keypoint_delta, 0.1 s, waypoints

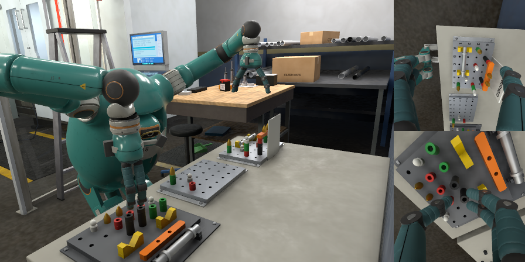R -152 297 551, 0 100 0, 42 0 -91, 21, tips 0 -20 145, 12 19 147, -12 19 147. L 217 164 1176, 0 100 0, 82 0 -58, 126, tips 0 75 145, 12 -74 147, -12 -74 147. Base. Camera 390, -1 27 96, 100 4 0

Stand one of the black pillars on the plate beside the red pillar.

R491515489498501498502499490t500500500i500500500m500501500 L500500500 B500500500
